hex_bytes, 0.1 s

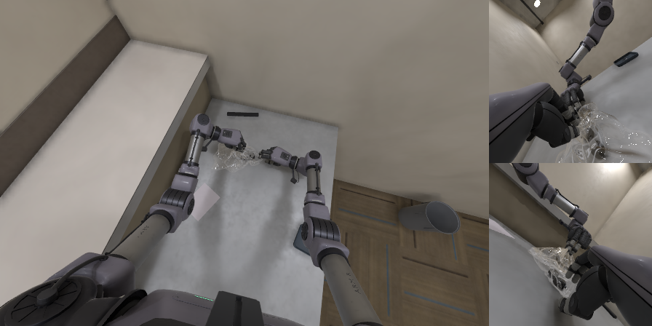R 100 775 324, -61 74 28, -68 -68 29, 35, tips 15 22 124, 23 72 125, 5 72 125, -11 40 66, -27 38 60. L -15 712 345, 43 90 -6, -89 44 15, 0, tips 15 -36 124, 21 -49 125, 5 -46 125, -12 -43 56, -28 -40 51. Base. Camera 810, 0 93 36, 100 0 0

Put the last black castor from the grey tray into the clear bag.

8048338417FF80B800A1F800800800800800800800800800800800800800800800800800800800800800FFF800800800800800800800800800800800800800800800800800800
